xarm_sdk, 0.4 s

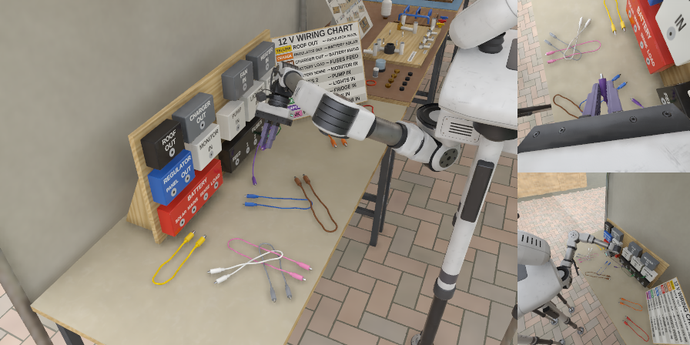R 722 97 228, 5 59 -81, 100 -9 0, 12. Base. Camera 145 1166 1051, 39 -69 -61, -88 -46 -4
arm.set_servo_cartesian([722.5, 96.7, 228.0, -179.9, -36.0, 84.7])
arm.set_gripper_position(94)
base.move(0.0, 0.0, 0.0)

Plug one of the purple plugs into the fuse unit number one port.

arm.set_servo_cartesian([720.1, 105.7, 230.7, -179.9, -36.0, 85.2])
arm.set_gripper_position(0)
